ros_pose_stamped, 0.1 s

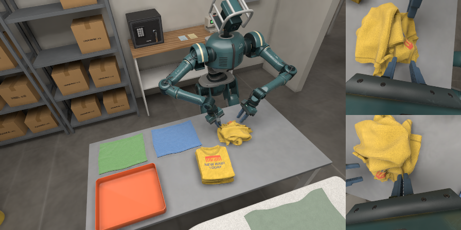R 423 -218 859, 9 33 -94, 19 -93 -31, 4. L 430 -68 870, -4 -47 -88, -100 9 0, 35. Base. Camera 1239 -686 1818, -72 15 -68, 28 96 -9
right_pose: {position: {x: 0.4232, y: -0.2175, z: 0.8585}, orientation: {x: -0.981, y: -0.089, z: -0.059, w: 0.164}}
right_gripper: {position: 0.0042}
left_pose: {position: {x: 0.4302, y: -0.0677, z: 0.8700}, orientation: {x: 0.656, y: -0.715, z: 0.163, w: 0.177}}
left_gripper: {position: 0.0348}
base: {forward: 0.0000, left: 0.0000, turn_left: 0.000}

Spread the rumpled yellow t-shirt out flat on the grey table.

right_pose: {position: {x: 0.4234, y: -0.2179, z: 0.8584}, orientation: {x: -0.981, y: -0.089, z: -0.059, w: 0.164}}
right_gripper: {position: 0.0061}
left_pose: {position: {x: 0.4302, y: -0.0677, z: 0.8640}, orientation: {x: 0.656, y: -0.715, z: 0.162, w: 0.177}}
base: {forward: 0.0000, left: -0.0001, turn_left: 0.000}
